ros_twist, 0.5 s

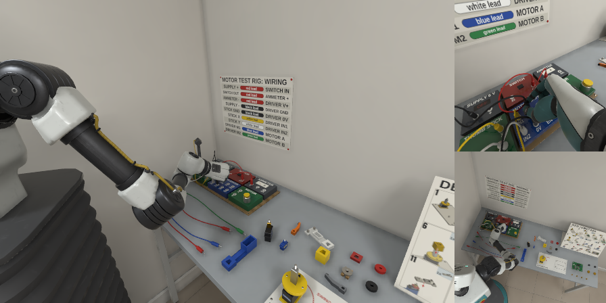R 414 -557 79, 66 -15 -73, -24 -97 -2, 1, tips 15 35 124, 16 57 125, 6 45 63, -10 43 56, -22 42 51. Base. Camera -463 -476 580, 91 -11 -41, -15 -99 -7

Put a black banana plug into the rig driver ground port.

twist: {linear: {x: 0.001, y: -0.002, z: -0.014}, angular: {x: 0.05, y: -0.10, z: 0.00}}
gripper: {position: 0.000}
thumb: {thumb_x: 0.000, thumb_y: 0.000, thumb_z: 0.000}
index: {index_x: 0.000, index_y: 0.000, index_z: 0.000}
middle: {middle_x: 0.000, middle_y: 0.000, middle_z: 0.000}
ring: {ring_x: 0.000, ring_y: 0.000, ring_z: 0.000}
little: {little_x: 0.000, little_y: 0.000, little_z: 0.000}
cmd_vel: {linear: {x: 0.000, y: 0.000}, angular: {z: 0.000}}
